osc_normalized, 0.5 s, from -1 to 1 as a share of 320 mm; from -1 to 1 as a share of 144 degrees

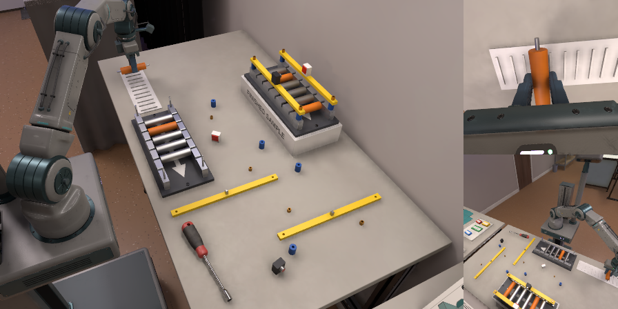R 395 562 62, 0 1 -100, 1 -100 -1, 25. Base. Camera 234 -697 843, 29 63 -72, 91 -41 1

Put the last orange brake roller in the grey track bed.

[0.002, -0.422, 0.095, 0.000, 0.000, 0.000, 1.00, 0.000, 0.000, 0.000]
